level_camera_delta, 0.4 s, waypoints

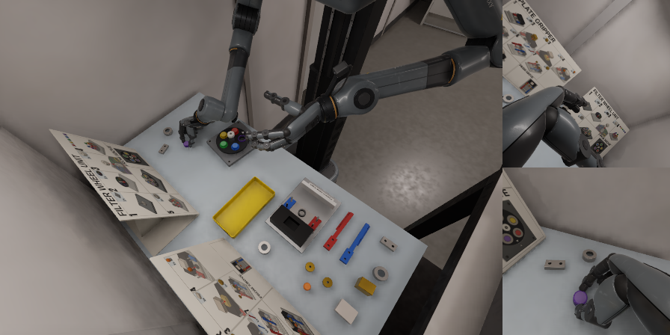R -309 745 594, -26 90 -34, -68 8 73, 10, tips 16 27 123, 25 63 125, 6 44 70, -13 40 62. L -5 412 392, -91 9 40, 36 -29 89, 96, tips 17 13 122, 29 -106 123, 6 -107 125, -18 -107 121. Camera 1643, -6 85 52, 100 6 0

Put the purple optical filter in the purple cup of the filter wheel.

R537440499500498500490t502507499i500494498m500500497r500501497 L500500500
